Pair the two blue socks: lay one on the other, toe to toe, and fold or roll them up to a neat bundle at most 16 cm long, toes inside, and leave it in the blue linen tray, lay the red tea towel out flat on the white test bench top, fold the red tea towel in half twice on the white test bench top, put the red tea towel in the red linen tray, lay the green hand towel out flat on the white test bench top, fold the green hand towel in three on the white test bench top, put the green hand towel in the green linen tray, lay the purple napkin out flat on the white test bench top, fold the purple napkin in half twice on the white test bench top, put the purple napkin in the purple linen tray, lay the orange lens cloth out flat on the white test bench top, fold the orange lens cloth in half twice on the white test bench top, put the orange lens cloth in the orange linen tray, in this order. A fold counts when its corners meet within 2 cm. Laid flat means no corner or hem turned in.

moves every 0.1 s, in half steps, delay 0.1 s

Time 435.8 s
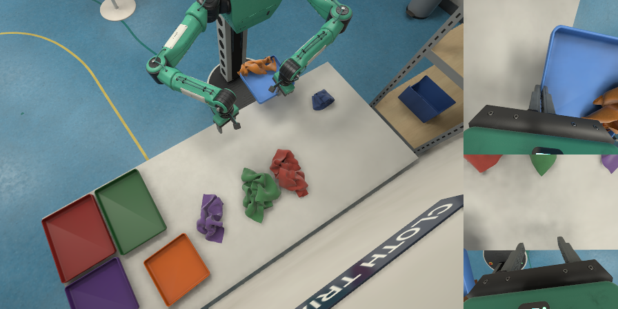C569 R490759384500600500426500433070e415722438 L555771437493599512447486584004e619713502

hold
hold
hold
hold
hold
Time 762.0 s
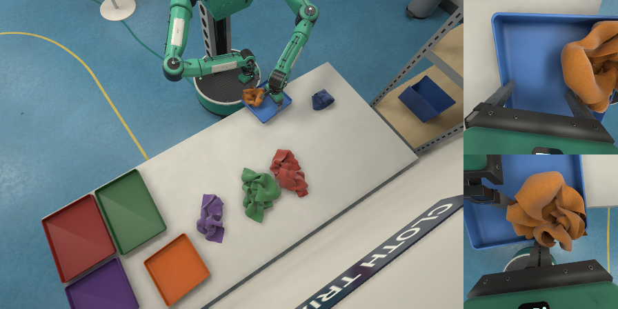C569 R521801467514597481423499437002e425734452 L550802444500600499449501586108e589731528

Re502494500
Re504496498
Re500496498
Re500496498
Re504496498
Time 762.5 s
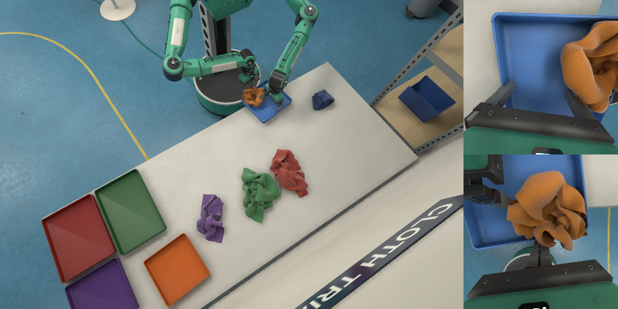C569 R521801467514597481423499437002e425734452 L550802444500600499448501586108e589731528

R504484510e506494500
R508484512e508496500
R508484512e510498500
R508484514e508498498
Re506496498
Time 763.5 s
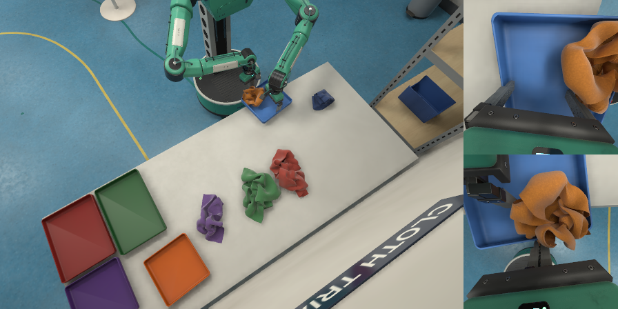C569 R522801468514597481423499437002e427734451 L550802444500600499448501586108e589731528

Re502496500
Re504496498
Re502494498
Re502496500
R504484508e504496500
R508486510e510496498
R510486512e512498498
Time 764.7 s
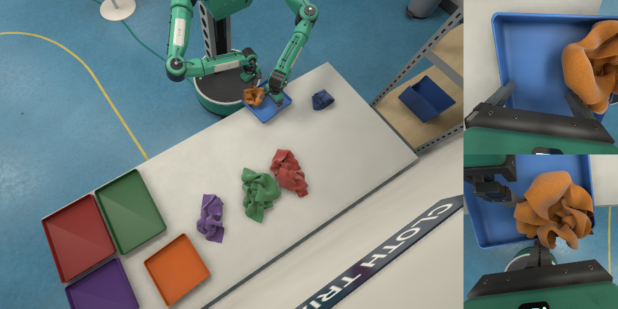C569 R524801469514597481423499437002e429734451 L550802444500600499448501586108e589731528

Re500496500
Re502496500
Re502496498
Re502496498
Re500496500
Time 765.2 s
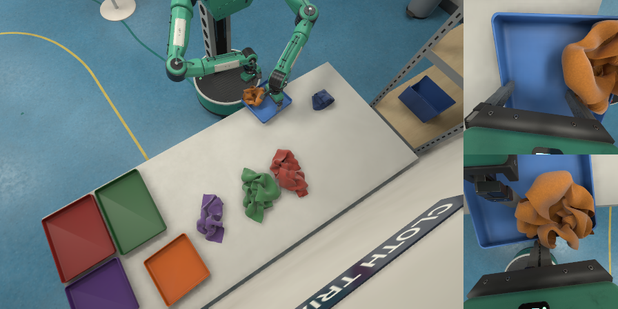C569 R524801469514597481423499437002e429734451 L550802444500600499448501586108e589732528

Re500496500
Re502496500
Re502496500
R504484508e504496500
R506484510e508496498
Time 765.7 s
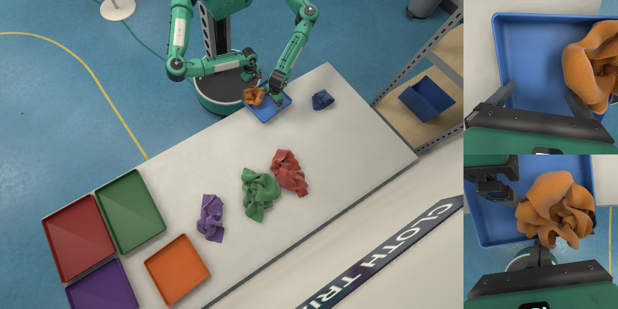C569 R524801469514597481423499437002e429734451 L550802444500600499448501586108e589731528

R508482512e510496498
R510482512e510496500
R508482512e508496500
Re504496500
Re504496498
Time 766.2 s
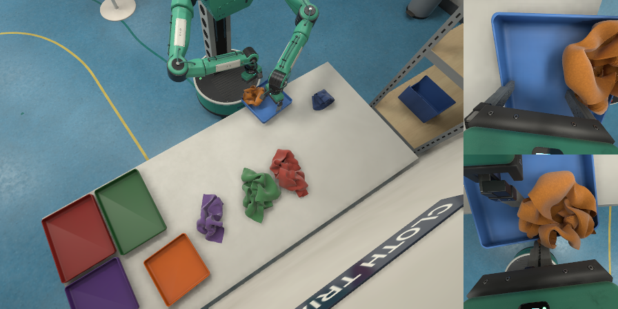C569 R525801470514597481422499437002e430734451 L550802444500600499449501586108e589731528

Re504494498
Re502494498
Re502494498
R504482508e502496500
R506482510e506496500
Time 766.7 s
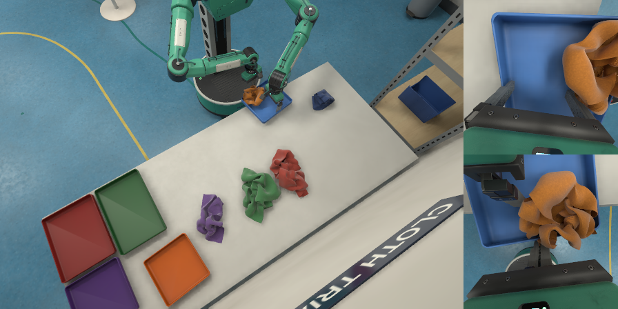C569 R525801470514597481423499437002e430735451 L550802444500600499449501586108e589731528

R508484512e508496500
R510484514e510496498
R510484514e510496498
Re506498500
Re502496500
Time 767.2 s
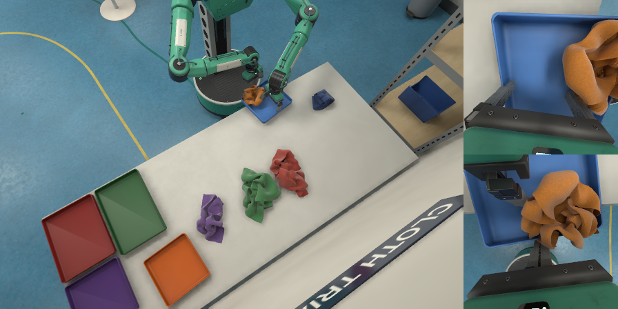C569 R526801471514597481422499437002e432735451 L550802444500600499449501586108e589732528

Re502496500
Re502496500
Re502496500
Re502496500
Re504496498
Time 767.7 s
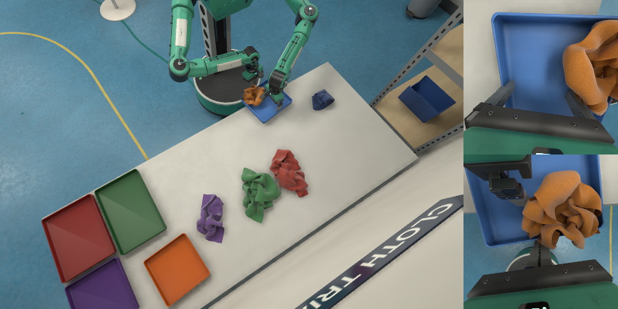C569 R526801471514597481423499437002e432735451 L550802444500600499449501586108e589731528

Re504496498
Re504496498
Re504496498
R502484508e502496498
R504484510e506496500
R506484512e508496500
R508484514e510496500
R510482516e510498498
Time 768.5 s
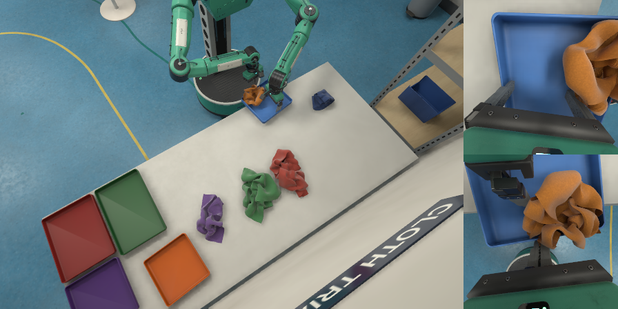C569 R527801472514597481422499437002e433735451 L550802444500600499449501586108e589731528

Re508496498
Re504496500
Re502494500
Re502494500
Re502496500
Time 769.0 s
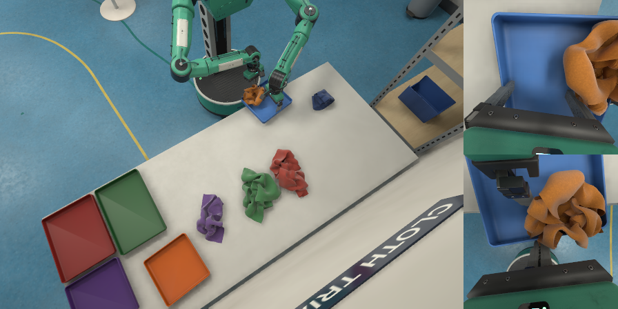C569 R528801472514597481422499437002e434735451 L550802444500600499449501586108e589731528

Re504496498
Re502496498
Re502494498
Re502494500
R502484510e502494500
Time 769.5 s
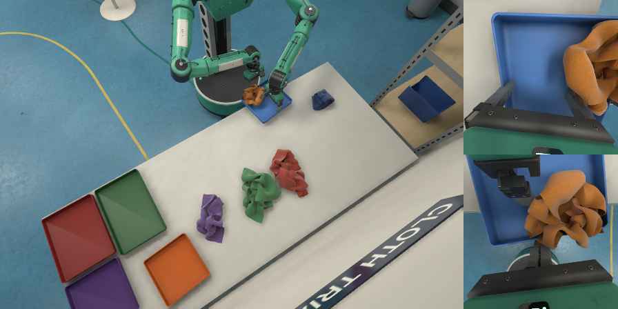C569 R528801473514597481423499437002e434735451 L550802444500600499449501586108e589732528

R504484512e506496500
R506484514e508498500
R510484514e510498500
R510484514e510498500
R508484514e506496498
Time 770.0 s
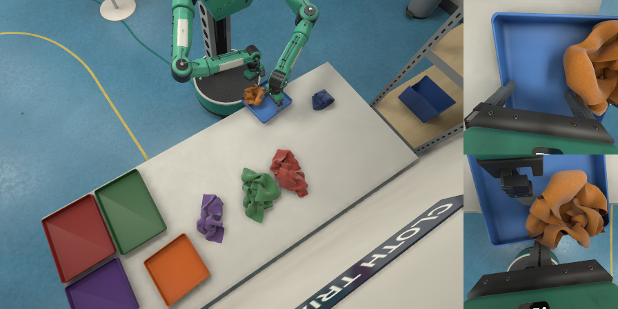C569 R528801473514597481422499437002e435735451 L550802444500600499449501586108e589731528

Re504496498
Re502496500
Re502496500
Re502496500
Re502496498
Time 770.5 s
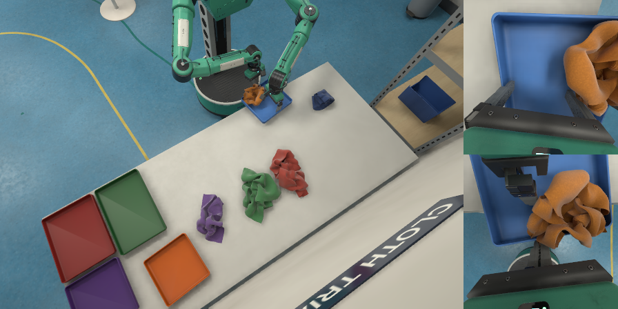C569 R529801474514597481422499437002e436736451 L550802444500600499449501586108e589731528

Re502496500
R506484512e506496500
R508484512e508496500
R510484514e510496500
R510484514e510496500
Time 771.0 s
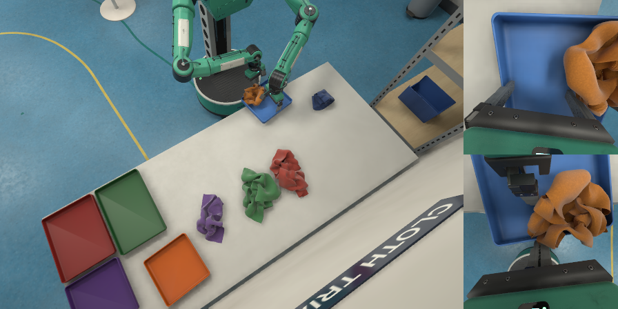C569 R530801474514597481422499437002e437736451 L550802444500600499449501586108e589731528

Re506496498
Re502498498
Re502496500
Re502494500
Re502496500
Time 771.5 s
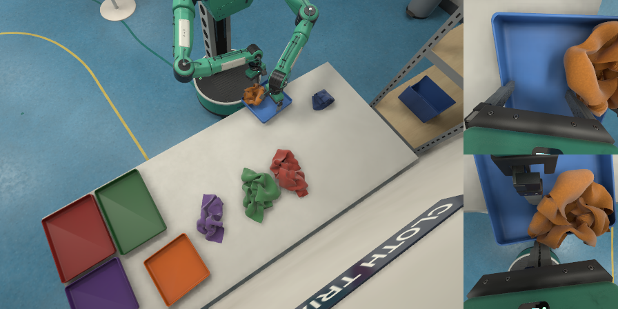C569 R530801475514597481423499437002e437736451 L550802444500600499449501586108e589731528

Re502496500
Re502496500
R502484508502498500500e504494498
R502484508506498502500e506494498
R502484508508498504500e508494500
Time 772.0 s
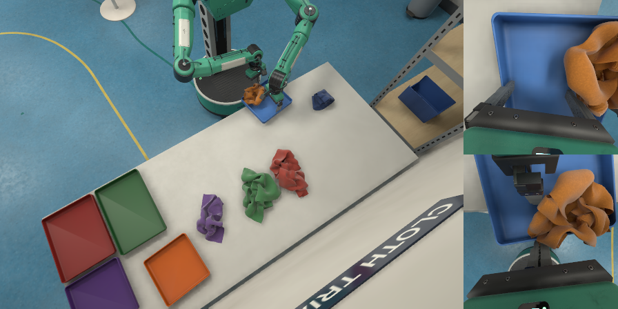C569 R530801475513597482423499436002e438736451 L550802444500600499449501586108e589732528

R502484508510500506500e510494500
R502484508508500504500e510494500
R502486508506498502500e508494500
R502486508504498502500e506494500
Re506496500
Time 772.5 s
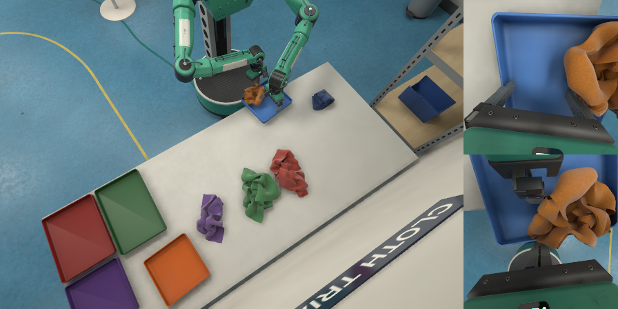C569 R530801475510599487423499437002e439735451 L550802444500600499449501586108e589731528

Re504496500
Re502496500
Re502496498
Re504496498
Re502496500
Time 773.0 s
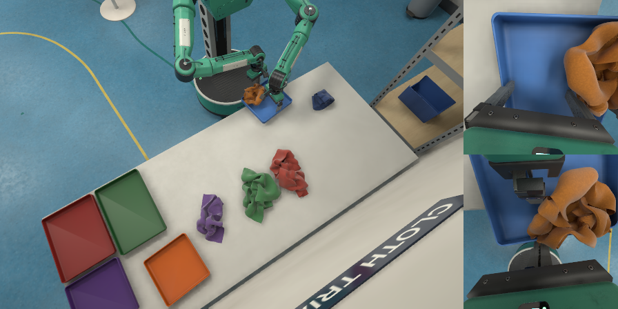C569 R531801475509599488423499437002e439735451 L550802444500600499449501586108e589731528

Re502496500
Re504496500
Re506496498
Re502496500
Re502496500
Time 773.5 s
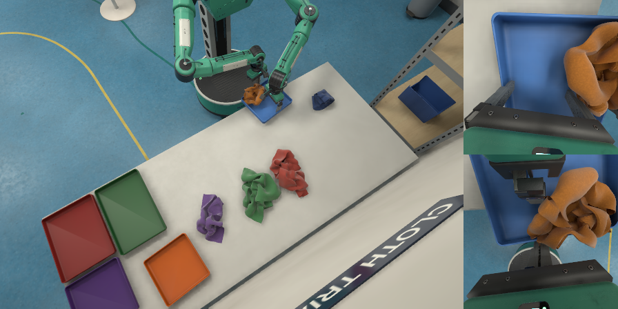C569 R531801475509599488423499437002e439735451 L550802444500600499449501586108e589731528

Re502496498
Re504496498
Re502496500
Re502494500
Re504494500
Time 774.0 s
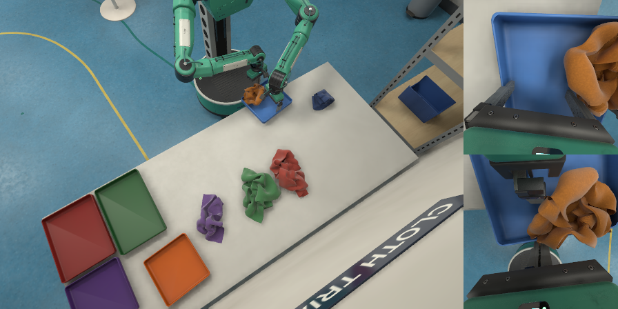C569 R531801475509599488423499437002e439735451 L550802444500600499449501586108e589731528

R500486506504500502500e506496500
R500486506508498504500e508496500
R500486508510498506500e510494498
R500484508510500508500e512494498
R500484508508500506500e512496500
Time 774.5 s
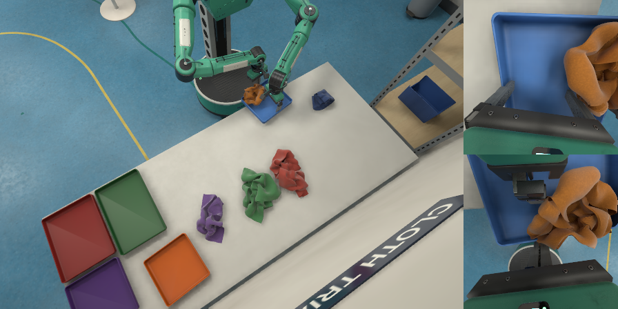C569 R531801475506600492423500437002e440735451 L550802444500600499449501586108e589732528

R500486508506498504500e508496500
Re506496500
Re506496500
Re504496500
Re504496500
Re504496500
Re504496500
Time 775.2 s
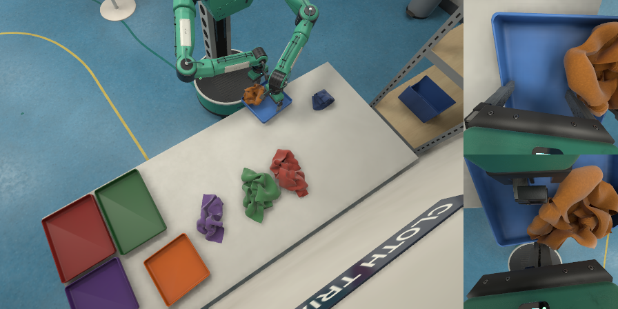C569 R531801475504600495423499436002e441735451 L550802444500600499448501586108e589731528

Re504496500
Re504496500
R500486508504500502500e506496500
Re506496500
R498486506506500504500e508496500
R498486506510498508500e512496500
R498486508512498508500e514496500
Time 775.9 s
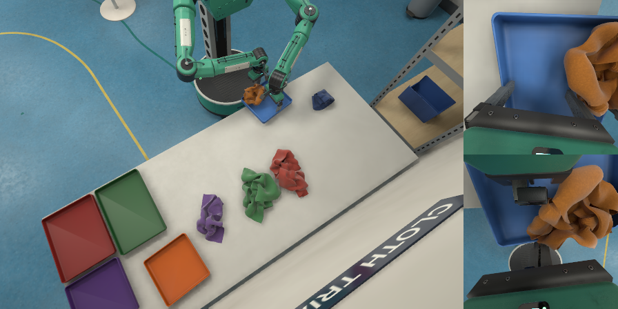C569 R531801475502600496423500437002e441735451 L550802444500600499448501586108e589731528

R500488508510500508500e512496500
Re510498500
Re506498500
R500488506504498502500e504498500
Re504496500
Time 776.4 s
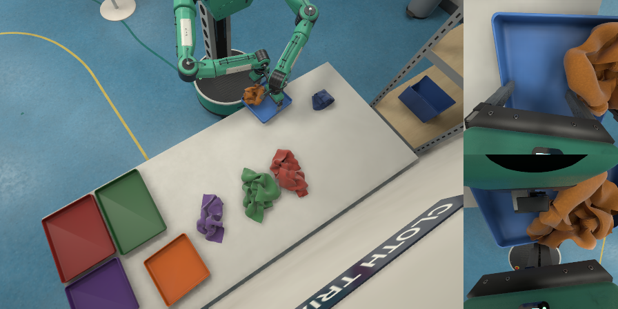C569 R531800475498600502422499437002e443735451 L550802444500600499448501586108e589731528

Re504496500
Re504498500
Re504498500
Re504498498
Re504496498
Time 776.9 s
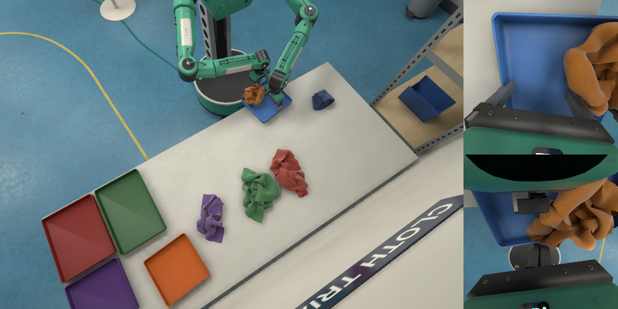C569 R531800475497600502423500437002e443735451 L550802444500600499448501586108e589731528

Re504496500
R498488506504500504500e506496500
R498488506508500506500e510498500
R500488508510498508500e512498500
R500486508510498508500e514498502
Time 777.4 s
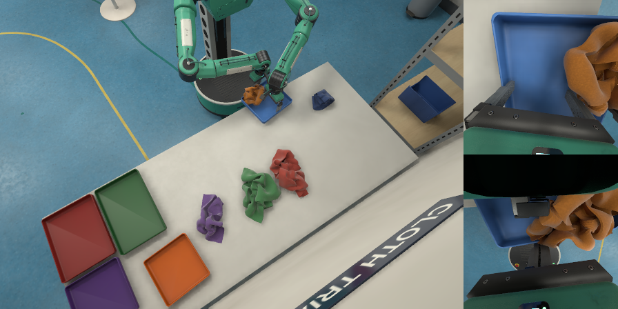C569 R531800475495600506423499437002e444735451 L550802444500600499448501586108e589732528

R500488508510500506500e512498502
R500488506508500506500e510498500
R500488506506498504500e508498500
R500488506e506498500
Re504498500
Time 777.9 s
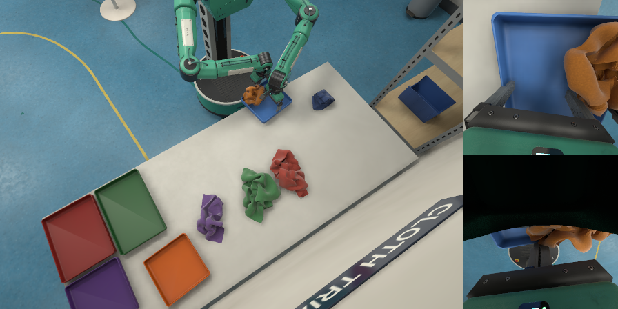C569 R530800475492599509423500437002e445735452 L550802444500600499448501586108e589731528

Re504498500
Re506498500
Re506496500
Re506496500
Re506498500
R500488506506498504500e508500500
R500488506508498506500e512498500
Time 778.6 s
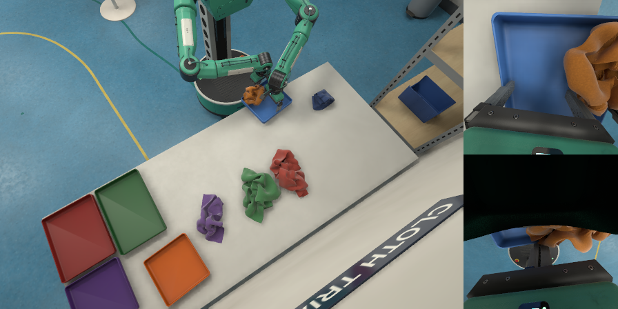C569 R530800475492599509423500437002e445735452 L550802444500600499448501586108e589731528

R500488508512498508500e514498502
R500488508512498508500e514500502
Re510500500
R500488506e508498500
Re506498500
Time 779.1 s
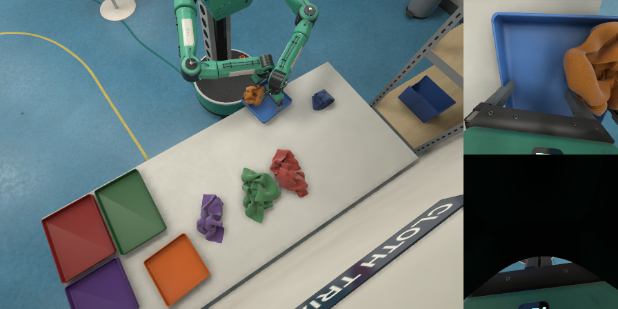C569 R530800476488598515423500437002e446735452 L550802444500600499448501586108e589731528

Re506498500
Re506498500
Re506498500
Re506498500
Re506498500
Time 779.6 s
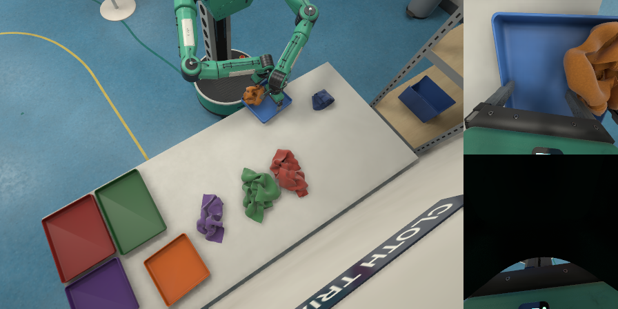C569 R530800476488598515423500437002e446735452 L550802444500600499448501586108e589731528

R500488506502500502500e506498500
R500490506500500500500e502498500
R498494508496498496500e496498500
R498496508494498494500e492498500
R496498510494498494500e492500500
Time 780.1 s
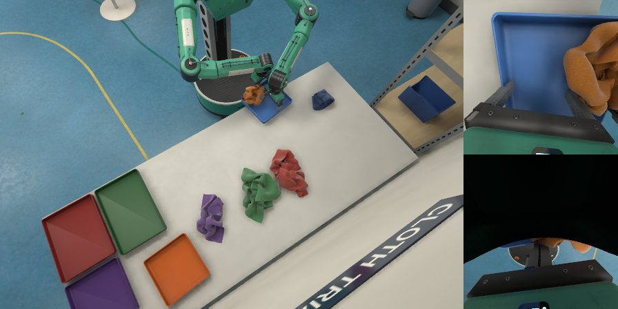C569 R530800475490599511423500437002e445735452 L550802444500600499448501586108e589731528

R496498510494498494500e492500500
R496498510496498496500e496502500
Re500502500
Re502502500
Re502500500
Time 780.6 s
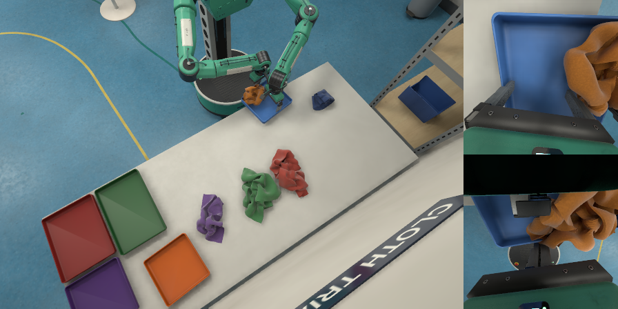C569 R530801476495600506423500436002e443735452 L550802444500600499448501586108e589731528

Re504500500
Re504500500
Re504500500
Re502500500
Re502502502
R496498510502500500500e502502502
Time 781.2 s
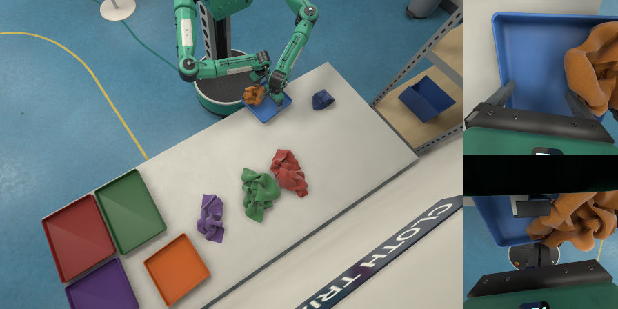C569 R530801476495600506423500436002e443735452 L550802444500600499448501586108e589731528

R496498510500500498500e500500500
R496500510496498496500e496502500
R496504510492498494500e494504500
R494504510492500494500e494504500
R496504510494500494500e494504500
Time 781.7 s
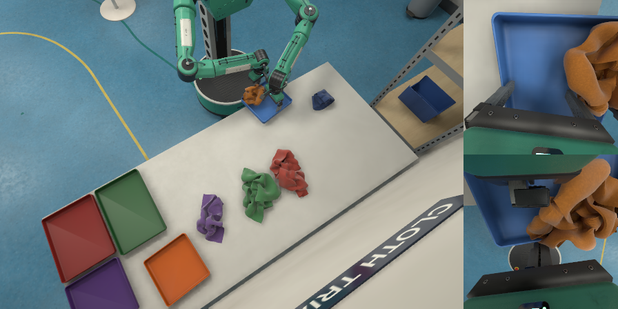C569 R530802476501600499423500437002e441736451 L550802444500600499448501586108e589732528

Re498502502
R496502510500498500500e500502502
Re502504502
Re502504500
Re502502500
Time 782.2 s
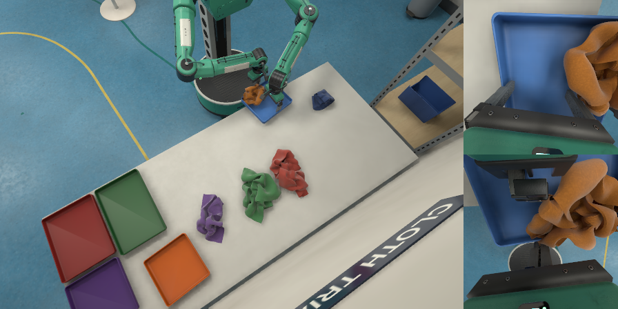C569 R530802476503600496423500437002e441736452 L550802444500600499448501586108e589731528

Re502502500
Re502502502
Re502502502
R496502510502500500500e502504502
R496504510500498498500e498504500
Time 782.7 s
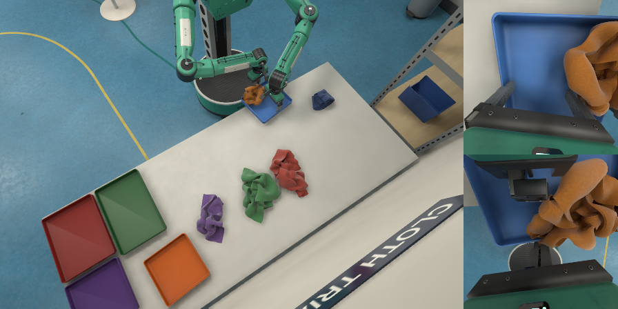C569 R530802476503600496423500437002e440736452 L550802444500600499448501586108e589731528

R494506512496498496500e496506500
R494508512492500494500e494506502
R494510512492498494500e494508502
R494508512494498496500e496506502
R494508514498498498500e498506502
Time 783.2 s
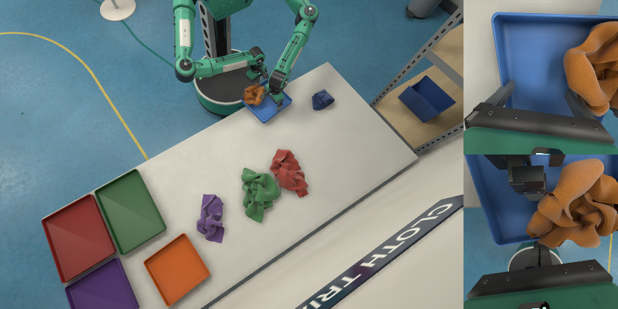C569 R530803476509599488423500436002e439736451 L550802444500600499448501586108e589732528

Re500504502
Re500506502
Re502506502
Re502504500
Re502504500
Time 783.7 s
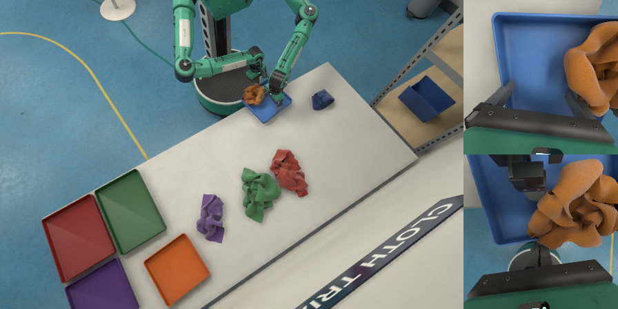C569 R530803476511599487423500436002e438737452 L550802444500600499448501586108e589732528

Re502504502
Re502502502
Re502504502
Re502504500
Re502504500
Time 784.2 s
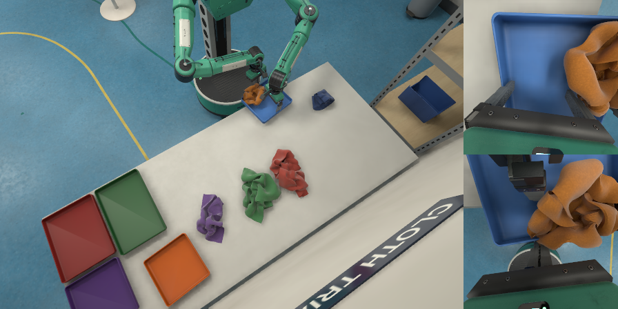C569 R530803476511599487423500436002e438737452 L550802444500600499448501585108e589731528

R492504514502500500500e500504502
R492506514500500500500e500506502
R492508514496498498500e498508502
R492512512494498496500e496510504
R494512514494498494500e496510504
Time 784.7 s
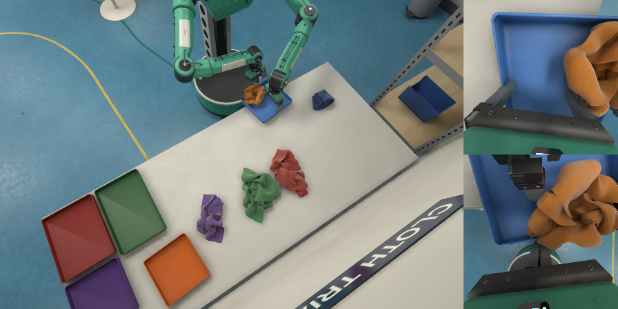C569 R530804476513598483423500437002e438737452 L550802444500600499448501585108e589732528

R494512514496498496500e498510504
R492512514498498498500e500508502
Re500506502
Re502506502
Re504504502
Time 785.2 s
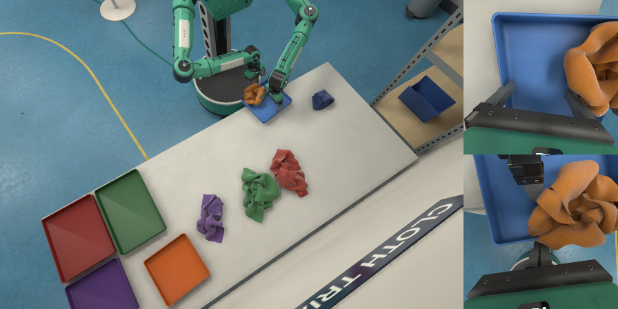C569 R530805476518596478423500437002e436738452 L550802444500600499448501585108e589732528

Re504504502
Re504504502
Re504504502
R492508514e504504502
R492510514e504506504
R492512514e504508504
R492516514e504508504
Re504508502
R492514514e504508502
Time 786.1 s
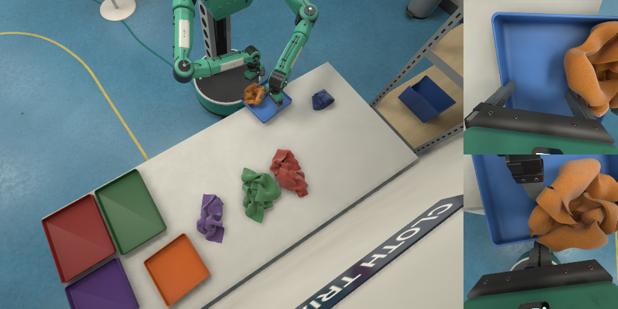C569 R530805476518596478423500437002e436738452 L550802444500600499448501585108e589731528

Re504508502
Re504504502
Re504504502
Re504504502
Re502506504
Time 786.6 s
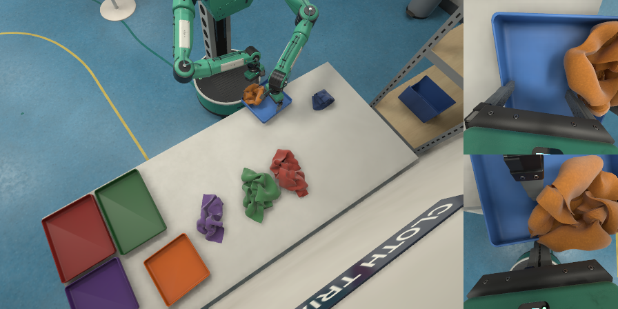C569 R530806476518596478423500437002e436739452 L550802445500600499448501585108e589732528

Re502504502
Re504504502
Re504506502
R492510514e504506504
R492512514e504508504
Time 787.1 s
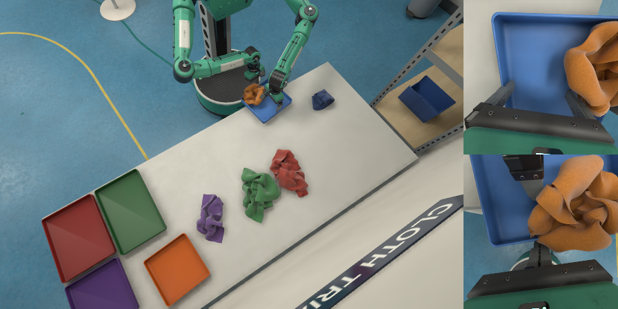C569 R530806476518596478423500437002e436739452 L550802445500600499448501585108e589732528

R492514514e504508504
R492516514e504510504
Re504508502
Re504506502
Re504506502
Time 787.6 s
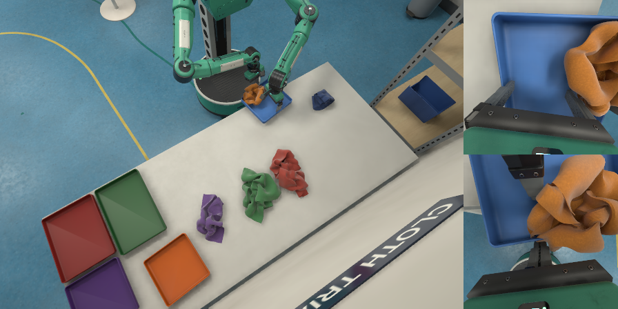C569 R530807476518596478423500437002e436739452 L550802445500600498448502585108e589732528

Re504506502
Re504508502
Re504506504
Re504506504
Re504506504
Re504506504
Re504506504
Re504508504
R490516514e504508504
R490520514e504510504
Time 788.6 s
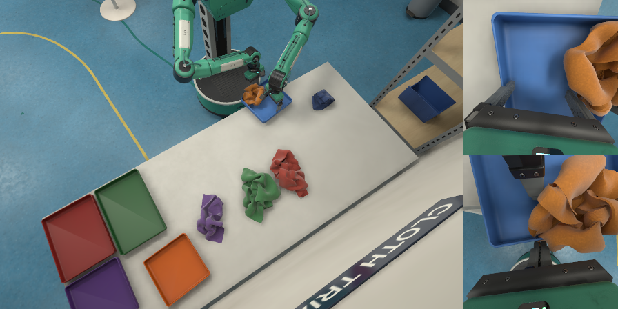C569 R531807476518596478423500436002e436739452 L550802445500600498448502585108e589732528

R490522514e504512504
R490522514e504512504
Re504510504
Re504508504
Re504508504
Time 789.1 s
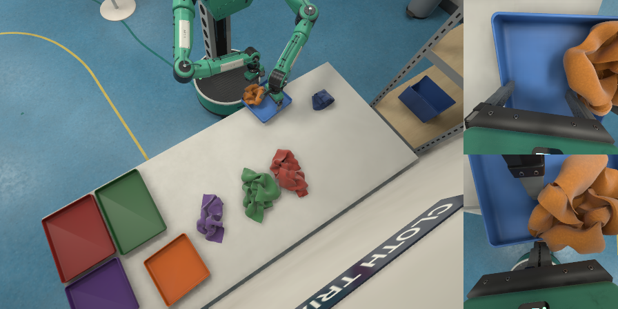C569 R531808476519595477423500437002e436740452 L550802445501600498448502585108e589732528

Re504508504
Re504510504
Re506510502
Re506508502
Re506508502
Re506508502
Re506508502
R490520514508500508500e508506502
R492518512510500510500e510504502
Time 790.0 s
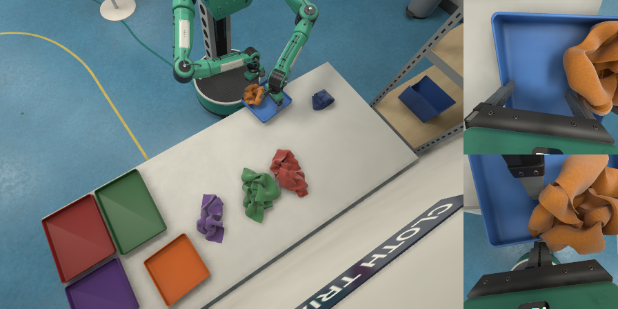C569 R531808476519596477423500437002e436740453 L550802445501600498448502585108e589731528

R494518508512498512500e512504502
R498516504514498512500e514502500
R500514500516498512500e516502500
R502514496514500512500e516502502
R504512494510500510500e516502502
